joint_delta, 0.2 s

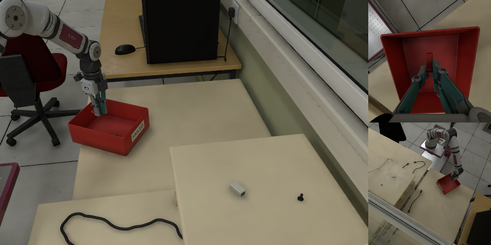R joints -55 46 2 87 -3 47 92, 650 491 108, 0 -1 -100, 56 83 -1, 13. Torso joints 306. Camera 828 -595 839, 11 79 -60, 99 -14 -1

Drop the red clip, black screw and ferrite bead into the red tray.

R493533497499501464506487
